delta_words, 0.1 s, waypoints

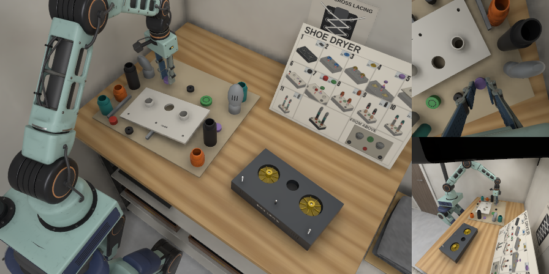R -170 890 930, 0 100 0, -73 0 69, 29. Base. Camera 1746, -3 81 59, 100 4 0

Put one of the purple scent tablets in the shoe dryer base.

R right 26 up 27 near 24 tipaway 0 close 8 B500500500
